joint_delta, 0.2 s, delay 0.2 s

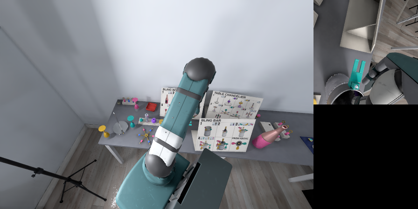R joints 84 37 103 54 92, 141 -446 296, 58 24 -78, -81 9 -58, 18, tips 15 24 125, 15 70 126, 6 43 74. Torso joints 804. Base. Head -52 49. Camera -11 112 993, 41 -52 -75, -78 -62 0

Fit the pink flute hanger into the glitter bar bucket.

R502500500500497499t500500500i500500500m500500500 B483500509
